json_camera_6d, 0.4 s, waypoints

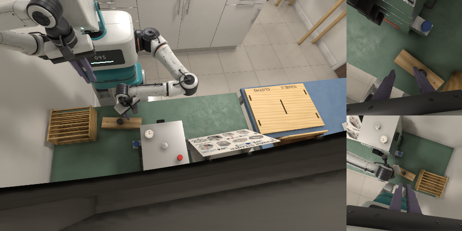R -320 -142 637, -2 45 89, -95 28 -16, 12. L -247 -8 985, -7 38 92, -68 66 -33, 56. Base. Camera 1056, 8 -39 -92
{"right": {"position": [-0.320, -0.142, 0.637], "rotation": [0.326, 0.846, -0.423, -0.945, 0.282, -0.165], "gripper": 0.012}, "left": {"position": [-0.247, -0.008, 0.985], "rotation": [0.731, 0.649, -0.211, -0.679, 0.658, -0.326], "gripper": 0.056}, "base": [0.000, 0.000, 0.000]}

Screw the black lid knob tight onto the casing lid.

{"right": {"position": [-0.319, -0.142, 0.638], "rotation": [0.326, 0.846, -0.423, -0.945, 0.282, -0.163], "gripper": 0.012}, "left": {"position": [-0.337, 0.020, 1.012], "rotation": [0.795, 0.580, -0.178, -0.602, 0.719, -0.348], "gripper": 0.057}, "base": [0.000, 0.000, 0.000]}
